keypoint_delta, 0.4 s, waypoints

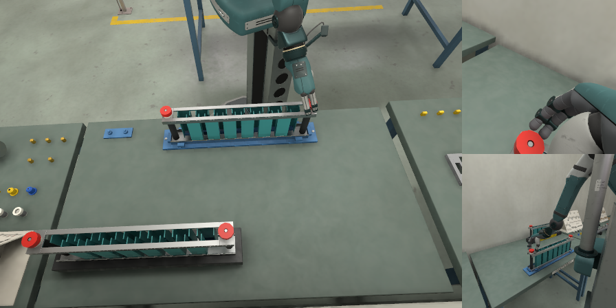R 207 610 527, 33 94 -1, -3 0 -100, 43, tips 14 18 124, 24 76 125, 6 76 125. Base. Camera 773, -4 86 50, 100 4 0

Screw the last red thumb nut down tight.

R500440500499501501500501501t500500500i500501500m500500500 B500500500
